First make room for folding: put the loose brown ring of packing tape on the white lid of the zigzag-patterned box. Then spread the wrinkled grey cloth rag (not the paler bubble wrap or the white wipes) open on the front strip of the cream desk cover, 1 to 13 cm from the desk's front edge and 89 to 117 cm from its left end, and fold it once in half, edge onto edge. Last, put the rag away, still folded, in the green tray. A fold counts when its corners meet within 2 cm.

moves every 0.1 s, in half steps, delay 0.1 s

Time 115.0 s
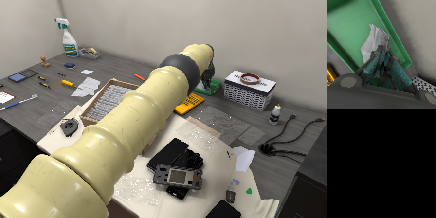C538 R550663512514591538598481509003e506578380

hold
hold
hold
R504494499500500500531
R508492500
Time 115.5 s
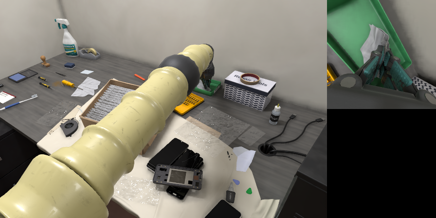C538 R550663512514591538598481509004e506579380

R510492500
R510488498
R505472493
R497458484
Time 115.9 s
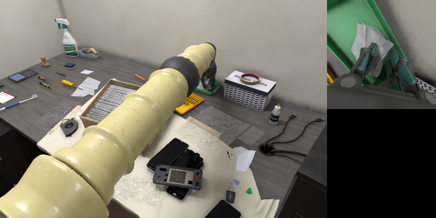C538 R552660512514591538598481509034e507577379

R491446477
R486440472e539416472
R482440471499508504500
R478444472498516509500
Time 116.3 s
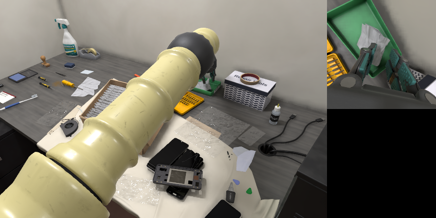C538 R550650507514591539598481508034e513563375

R469444469498524511500
R463442467496528513500
R461440467496528513500
R463446469496528513500
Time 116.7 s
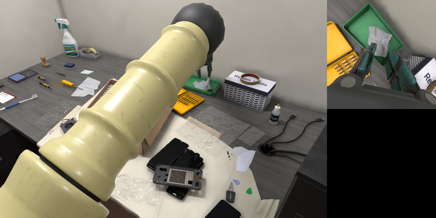C538 R542637500513593535599491487034e516542368

R469458476498524511500
R478468482498518509500
R488482490e503488493
R493494497e504500499
